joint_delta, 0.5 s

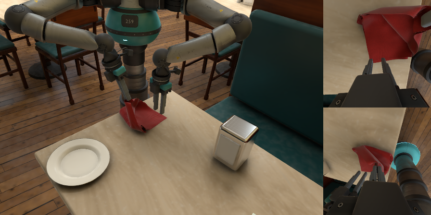R joints 83 34 -106 128 -109 60 -39, 269 12 854, -1 31 -95, -70 -68 -21, 2. L joints 84 49 -119 131 64 -67 46, 262 138 799, 0 -1 -100, -66 -75 1, 25. Torso joints 232. Camera 1052 160 1429, -79 -1 -62, -5 100 5

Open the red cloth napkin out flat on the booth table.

R500500500500499500500498 L462485491465465521506500
